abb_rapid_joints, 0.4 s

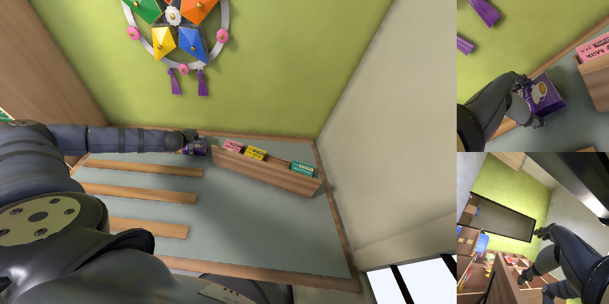R joints -1 14 -87 87 128 -44 155, -10 203 -26, 7 100 -1, -94 7 33, 96, tips 15 -12 123, 21 106 124, 4 106 125, -13 107 122, -28 104 102. L joints 62 75 -91 112 17 -53 90, 526 404 44, 18 7 -98, -92 -34 -19, 80, tips 15 2 124, 21 -93 125, 4 -92 126, -13 -92 122, -28 -94 107. Torso joints 734. Base. Head 26 49. Camera 121 35 602, 59 29 -75, 44 -90 0
T_ROB_R: MoveAbsJ [-0.9,14.3,-87.2,86.5,128.1,-44.3,155.2], vmax, fine, tool0;
T_ROB_R: g_MoveTo 96.0;
T_ROB_R: Set_thumb [15.0,-12.0,123.1];
T_ROB_R: Set_index [21.1,105.7,124.2];
T_ROB_R: Set_middle [4.0,106.2,125.3];
T_ROB_R: Set_ring [-12.5,106.7,121.6];
T_ROB_R: Set_little [-28.2,104.4,102.2];
T_ROB_L: MoveAbsJ [62.1,74.9,-91.5,111.7,17.5,-53.4,89.7], vmax, fine, tool0;
T_ROB_L: g_MoveTo 79.7;
T_ROB_L: Set_thumb [15.4,2.0,124.3];
T_ROB_L: Set_index [20.9,-93.0,125.4];
T_ROB_L: Set_middle [4.4,-92.3,125.5];
T_ROB_L: Set_ring [-12.6,-92.3,121.6];
T_ROB_L: Set_little [-27.6,-93.9,107.1];
Set_torso [733.5];
Set_base [0.0,0.0,0.0];
Set_head [25.8,48.6];

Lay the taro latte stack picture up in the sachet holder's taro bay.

T_ROB_R: Set_thumb [14.9,-11.9,123.1];
T_ROB_R: Set_index [21.1,105.6,124.3];
T_ROB_R: Set_middle [3.9,106.2,125.3];
T_ROB_R: Set_ring [-12.6,106.7,121.6];
T_ROB_R: Set_little [-28.2,104.3,102.2];
T_ROB_L: MoveAbsJ [64.6,76.9,-89.6,114.3,21.9,-55.4,85.7], vmax, fine, tool0;
T_ROB_L: g_MoveTo 64.1;
T_ROB_L: Set_thumb [13.3,-19.5,124.8];
T_ROB_L: Set_index [20.9,-84.0,126.4];
T_ROB_L: Set_middle [4.7,-89.4,125.5];
T_ROB_L: Set_ring [-12.7,-89.7,121.8];
T_ROB_L: Set_little [-27.5,-90.4,108.2];
Set_base [0.1,0.0,0.0];
